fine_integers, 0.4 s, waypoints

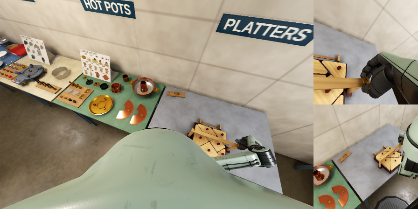R 245 -588 999, 1 0 -100, 61 -79 1, 16, tips 12 39 147, 31 69 149, 9 79 151, -14 51 68. Base. Camera 101 1 1774, 53 -1 -85, -1 -100 0
24537,-58849,99922,29697,10130,171,1643,1233,3872,14731,3117,6901,14881,936,7947,15101,-1356,5146,6759,0,0,0

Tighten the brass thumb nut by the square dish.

24160,-59032,99856,30785,6142,30,25,2645,7025,13420,2843,5800,14422,720,5616,14084,-1355,5171,6765,0,0,0
